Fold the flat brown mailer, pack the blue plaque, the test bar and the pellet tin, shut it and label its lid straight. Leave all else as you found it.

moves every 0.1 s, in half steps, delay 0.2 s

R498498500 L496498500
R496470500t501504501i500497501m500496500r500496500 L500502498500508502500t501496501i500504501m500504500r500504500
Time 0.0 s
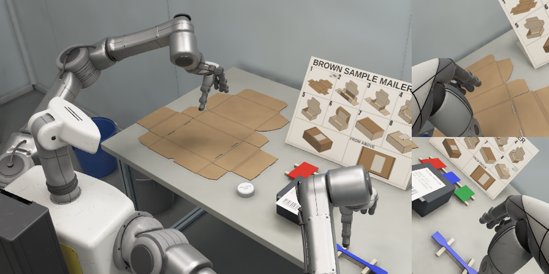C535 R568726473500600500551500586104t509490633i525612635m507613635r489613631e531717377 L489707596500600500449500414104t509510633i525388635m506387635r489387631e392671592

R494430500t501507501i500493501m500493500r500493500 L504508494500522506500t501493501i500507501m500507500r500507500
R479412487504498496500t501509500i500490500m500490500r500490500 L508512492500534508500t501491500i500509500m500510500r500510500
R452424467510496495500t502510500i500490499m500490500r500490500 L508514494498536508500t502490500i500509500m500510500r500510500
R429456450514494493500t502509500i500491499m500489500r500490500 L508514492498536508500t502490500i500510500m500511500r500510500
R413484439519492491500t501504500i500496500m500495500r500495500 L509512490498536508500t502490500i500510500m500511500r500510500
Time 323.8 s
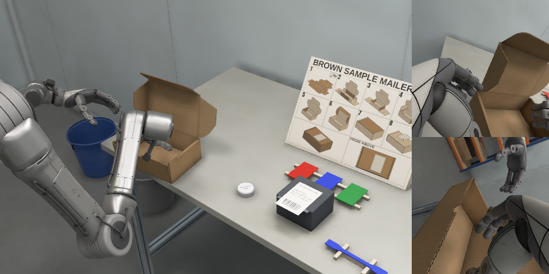C535 R447736582528585546426488567059t512513634i525588636m507588635r488589631e426722467 L397728617571550449442500419085t510500634i525398636m507398635r488398631e273723578

R594466431495516524500t499495500i500505500m500505500r500505500e550472469
R592466435497514526500t500498500i500502500m500502500r500502500e548470473
R592468437497516526500t499495499i500505499m500505500r500504500e547468477
R579474446495514522500t499493499i500507499m500507500r500506500e539472482
R544486468t499492500i500508500m500508500r500508500
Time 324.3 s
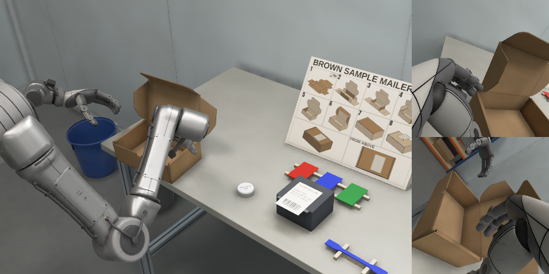C535 R467728567515590541438477575068t512509634i525593636m507593635r488594631e435717460 L398728617570550449442500419085t510500634i525398636m507398635r488398631e273723578

R513494491
hold
hold
hold
hold
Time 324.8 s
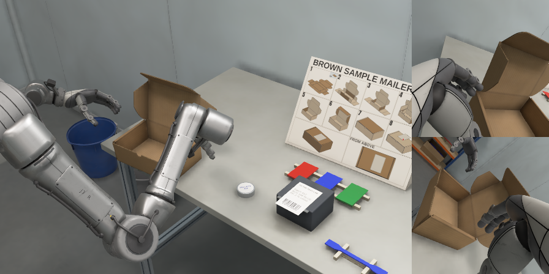C535 R478725560509592538446472579085t510500634i525602635m507601635r488602631e440713458 L398729617570550449442500419085t510500634i525398636m507398635r488398631e273723578

R500500500500502504500
R506502506499510516500
R515508517496522534500e511494519
R525512527491536552500e519490525
R534514534488546567500e524486533
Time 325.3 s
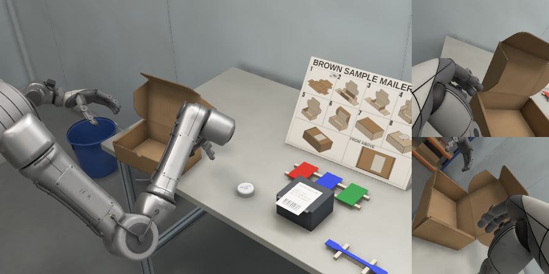C535 R478726561503593537452469582085t510500634i525602635m507601635r488602631e440713459 L398729617570550449442500419085t510500634i525398636m507398635r488398631e273723578

R540512542486554579500e524486541
R546510547485558589500e526482545
R550508547485558591500e526480545
R550504545487556589500e524480543
R548502541490550580500e518482539
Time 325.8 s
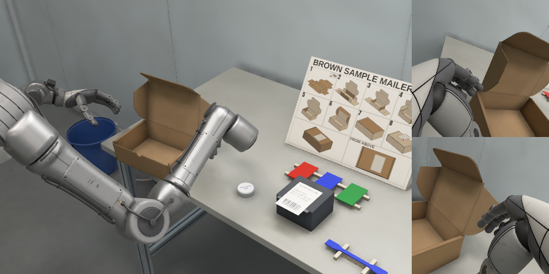C535 R486729571456583535514468594085t510500634i525602635m507601635r488602631e446710467 L398729617570550449442500419085t510500634i525398636m507398635r488398631e273723578

R540500532492542566500e514486533
R531500522493530548500e511490525
R517500511496518528500e505494514
R506498504
R498498500500504502500
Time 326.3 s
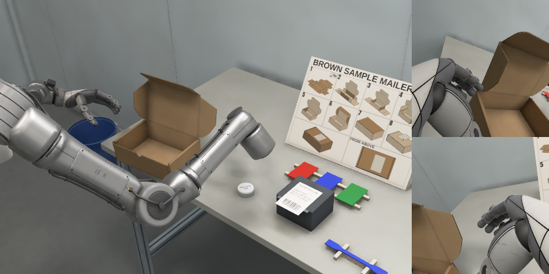C535 R496728581430551550558499582085t510500634i525602635m507601635r488602631e451705477 L398729617570550449442500419085t510500634i525398636m507398635r488398631e273723578

hold
hold
hold
L498498498502502500500t500501500i500499500
L500496494514508503500t500498500i500502500m500502500r500502500
L502496492526514505500t500495500r500504500
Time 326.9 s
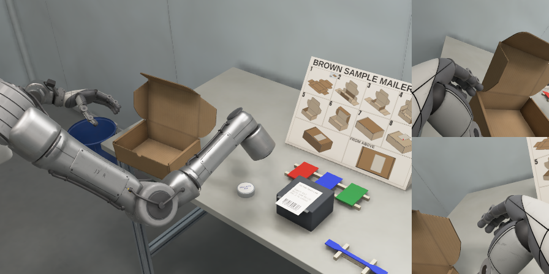C535 R496728581430550551559500581085t510500634i525602635m507601635r488602631e451705477 L398729617570550449442500419085t510500634i525398636m507398635r488398631e273723578

L507494490532518506500t500499500i500500499m500501500r500501500
L507494488534520506500t500498500i500502500m500504500r500503500
L505494486534520506500t501496500i500505500m500505500r500504500
L505492486532520506500t500493500m500502500r500505500
L505494486532520506500t501482500i500510501m500504500r500504500
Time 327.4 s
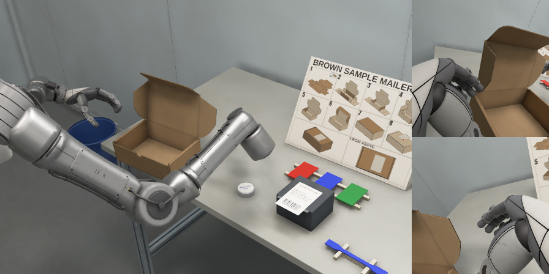C535 R496728581430550551559500581085t510500634i525602635m507601635r488602631e451705477 L399728615561565454431515430079t511497634i525400635m506402635r489401631e272720586

L505494486532520506500t500500499i500501500m500503500r500502500
L505494486532520506500t500501500i500502500m500505500r500503500
L505494486532520506500t500497500i500501500m500502500r500505500
L507494486534520506500t501486500i500506500m500503500r500504500
L507496484534520506500t500499500i500501500
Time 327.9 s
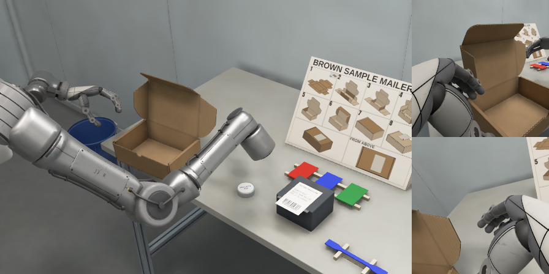C535 R496728581430550551559500581085t510500634i525602635m507601635r488602631e451705476 L400728613551578464420528447066t512490634i525407636m506407635r489407631e272717593

L507496484532520506500t500502500i500503500m500504500r500503500
L507498484532520506500t500498500m500501500r500504500
L509498484532520504500t501489499i500506500m500502500
L511498485532520506500t500499500i500501500m500503500
L513498485532520506500t500503500i500503500m500505500r500502500
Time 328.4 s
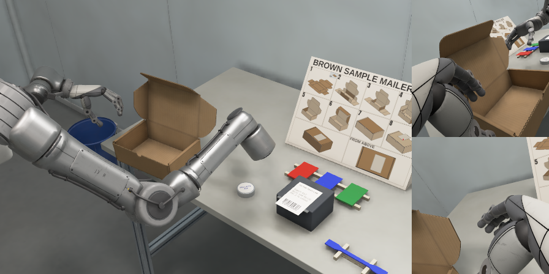C535 R496728581430550551559500581085t510500634i525602635m507601635r488602631e451705476 L402728610541589481411535472055t513483634i525412636m506412635r489413631e274713601

L517502483534520506500t500499500i500503500m500502500r500503500
L523506481534520506500t500501500i500502500m500501500r500501500
L527506479532520506500i500501499r500502500
L533510480532520506500t500501500i500501499m500503500
L539512478532520506500i500502500m500502500
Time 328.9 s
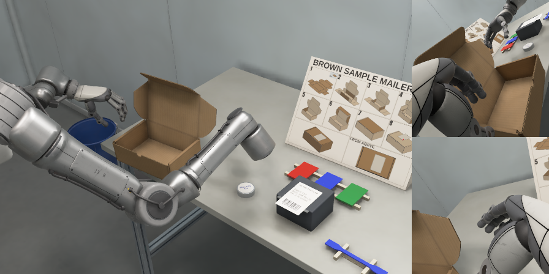C535 R496728581430550551559500581085t510500634i525602635m507601635r488602631e451705476 L406729607535594501406535499047t514479634i525417636m506415635r489416631e280711606

L541514478532520506500t500498500i500501500m500501500r500501500
L539514480532520506500t500493500i500503500m500501500r500501500
L537516480534520506500t500499500i500501500
L537516478534520506500t500496500i500503500m500503500r500501500
L539518480532520506500t500503500i500499500m500501500
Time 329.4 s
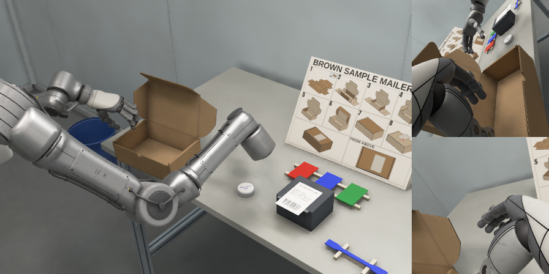C535 R497728581430550551559500581085t510500634i525602635m507601635r488602631e451705476 L416732603532592522407526525043t514478634i525419635m506417635r489418631e292710610

L541524482530520504500t499504500i500498500m500499500r500499500
R498498500 L536550494526516503500i500496500m500498500r500498500
L532574504518512503500t500502500i500499500m500499500r500499500
L527592517510506503500t499504500i500496500m500497500r500497500
L523592523m500496500r500497500
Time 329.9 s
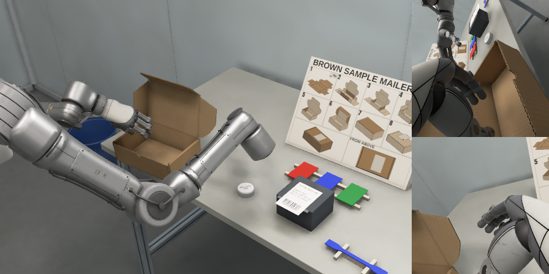C535 R497728581430550551559500581085t510500634i525602635m507601635r488602631e451705476 L427739600533585542412512546045t514480634i525418635m506418635r489417631e305710611

L511570519m500497500r500497500
L503538510
L500522506
L500518504
L500518504
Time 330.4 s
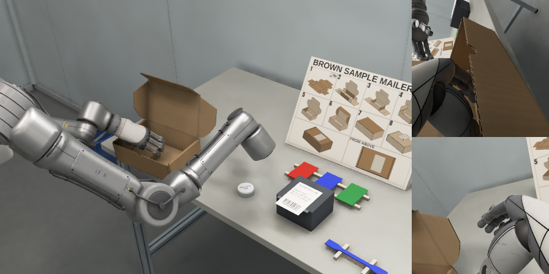C535 R497728581430550551559500581085t510500634i525602635m507601635r488602631e451705476 L432758604533583545413508549053t513484634i525415635m506414635r489414631e308713606

L500518506
L498518506500500500500
hold
Li501498501
hold
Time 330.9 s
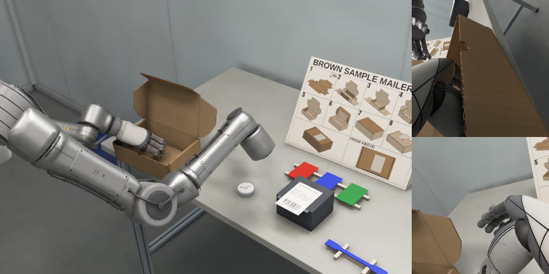C535 R496728581430550551559500581085t510500634i525602635m507601635r488602631e451705477 L433760604534583545413509549054t513485634i524416635m506414635r489414631e309713605

R494498504 Li502497501
R473498517 L498518508t500498500
R450500531
R436498539 Li502496501
R436496535
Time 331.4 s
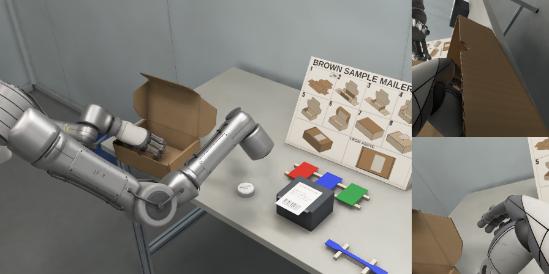C535 R495728582430550551559500581085t510500634i525602635m507601635r488602631e450706477 L433760604534583545414509549054t513485634i524416635m506414635r489414631e309713605

R446492503 Lt500498500
R458488470 Li502495500
R463490450 Lt500498500
R461496446
R459504450 Lt500498501
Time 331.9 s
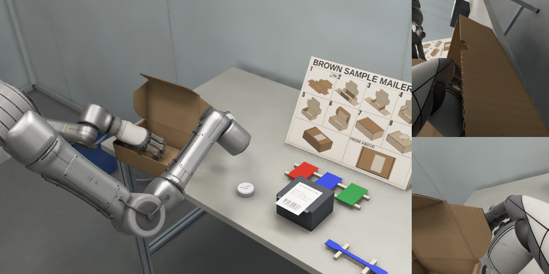C535 R480726585431550551559500580085t510500634i525602635m507601635r488602631e442712473 L433760605535583545414510549054t513484634i524414636m506414635r489414631e309713605

R456510454
R452512465 Li502498501
R449512481i500498500m500497500
R455496512i500497501
R466482538i500496501
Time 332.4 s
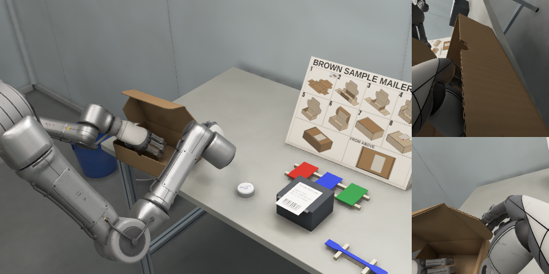C535 R468728572431550552560500580087t510500634i525604635m507604635r488602631e432718458 L433760604534582545413509549054t513484634i525414635m506414635r489414631e309714605

R471478555i501495501 Li503497500
R473482557m500501500 Lt500498500
R479488557
R487492559
R493500560500498500500
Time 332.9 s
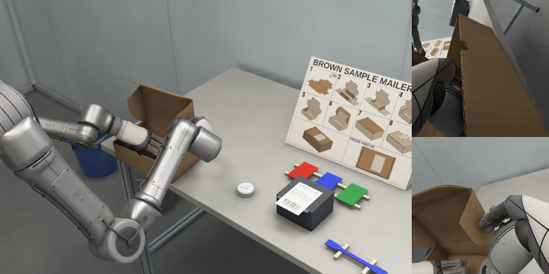C535 R462725580431550552560500580085t510500634i524601636m507601635r488602631e431719464 L433760605534582545413509549054t513484634i525414635m506414635r489414631e309714605

R499504562i501501500 Lt500499500i502498501
R507510560 Lt500499499
R511514555i500502499
R506510534i500502500
R501504516 Li503499500
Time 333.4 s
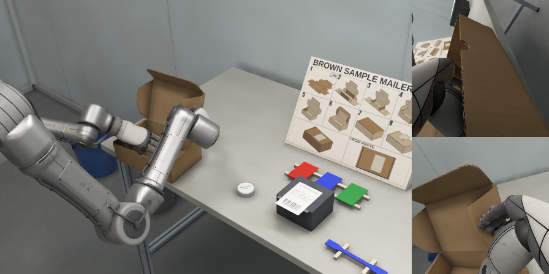C535 R461725595430550551559500581084t510500634i525600636m506601635r488602631e433718476 L433760605534582545413509549054t513484634i525414636m506414635r489414631e309714605

Rr500503500
R498500498
R495494476r500504500
R491488451r500504500 Lt500500501i503500500
R494488434r500503500e487510447 Li503501500
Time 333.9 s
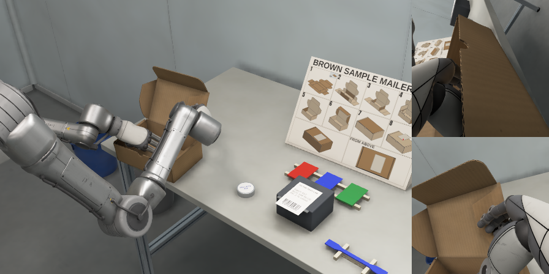C535 R462726599430550551559500581085t510500634i525602636m507602635r489600631e434717480 L433760605535582545413510549054t513484633i524413635m506414635r489414631e309714605

R498492428m499502501r500499500
R508502428i499501499m500501500
R518508433m500499500
R525508437m500499500 Li503502501
R533506442
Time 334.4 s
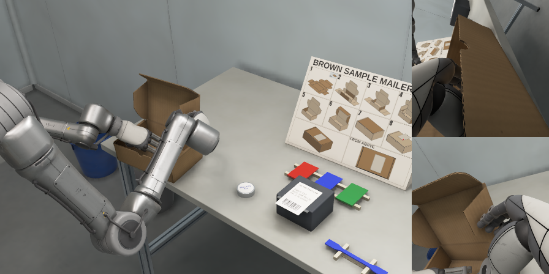C535 R461725583430550552559500580085t510500634i525601636m506603636r489603631e431719467 L433760605534582545413509549054t513484634i525413635m506414635r489414631e309714605

R539506444
R539506448
R526502467
R509500488 Li503502500
R500500500
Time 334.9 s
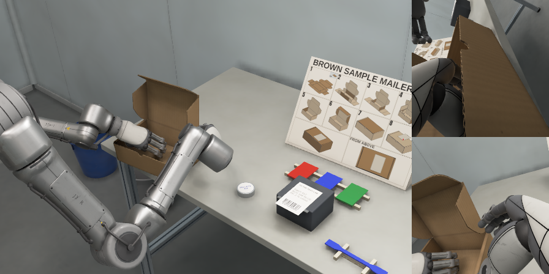C535 R470727568430550551559500581085t510500634i524602635m506602636r489603631e434717456 L433760605535582545413510549054t513484634i525414636m506414635r489414631e309714605

hold
R496500504
R485498521 Li502502500
R474496543500498500500 Li502502499
R467494554
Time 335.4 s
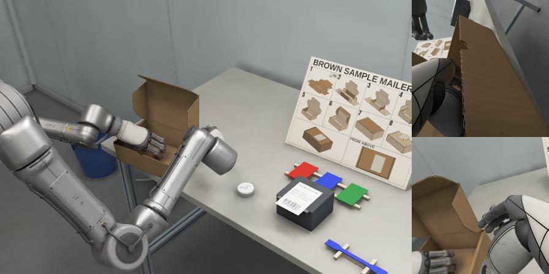C535 R471727567430550551559500581085t510500634i524602635m506602636r489603631e434717456 L433760605535582545413510549054t513484634i525414636m506414635r489414631e309714605

R467494554500498500500
R467492554
R471490555e492508546
R475492557
R485496561i501501501 Li502502501
